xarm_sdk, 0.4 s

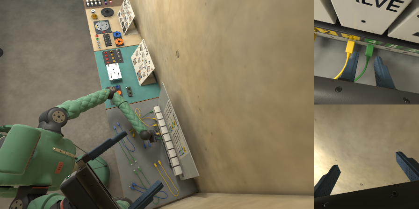R 635 -122 2121, 77 64 0, 59 -72 -36, 110. L 788 270 926, 52 16 -84, 28 -96 0, 31. Base. Camera 636 -172 2463, 9 45 -89, 100 -1 10
right.set_servo_cartesian([635.1, -122.3, 2120.7, -90.1, -68.7, -50.3])
right.set_gripper_position(850)
left.set_servo_cartesian([788.4, 270.0, 926.3, -179.7, -33.1, 16.3])
left.set_gripper_position(237)
base.move(0.0, 0.0, 0.0)

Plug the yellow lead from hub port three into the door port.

right.set_servo_cartesian([633.4, -120.8, 2121.4, -90.0, -68.8, -50.4])
left.set_servo_cartesian([750.1, 351.9, 937.7, -179.8, -36.8, 11.0])
left.set_gripper_position(268)
